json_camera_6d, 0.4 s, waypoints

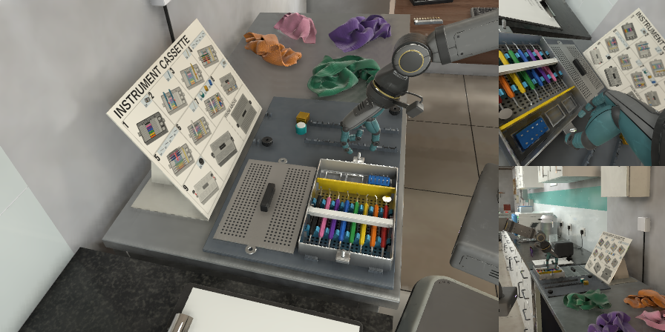R 235 -38 837, 27 73 63, -96 14 25, 22, tips 13 15 105, 13 62 105, 5 36 62. Base. Camera 642, -11 -74 -67
{"arm": {"position": [0.235, -0.038, 0.837], "rotation": [-0.093, 0.670, -0.737, -0.960, 0.137, 0.246], "gripper": 0.022, "thumb": [0.013, 0.015, 0.105], "index": [0.013, 0.062, 0.105], "middle": [0.005, 0.036, 0.062]}, "base": [0.000, 0.000, 0.000]}

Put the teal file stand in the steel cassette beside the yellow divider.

{"arm": {"position": [0.144, -0.125, 0.952], "rotation": [0.253, 0.625, -0.738, -0.946, 0.320, -0.053], "gripper": 0.019, "thumb": [0.013, 0.017, 0.105], "index": [0.013, 0.061, 0.105], "middle": [0.005, 0.036, 0.061]}, "base": [0.000, 0.000, 0.000]}
